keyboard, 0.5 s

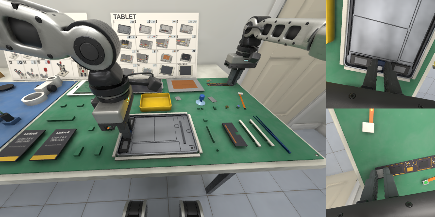R 326 246 472, 0 100 0, -100 0 -3, 13. L -99 246 186, 0 100 0, 5 0 -100, 14. Base. Head 0 41. Camera 260, 0 66 75, 100 0 0

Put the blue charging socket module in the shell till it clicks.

R> x2 L> d1 r4 z3
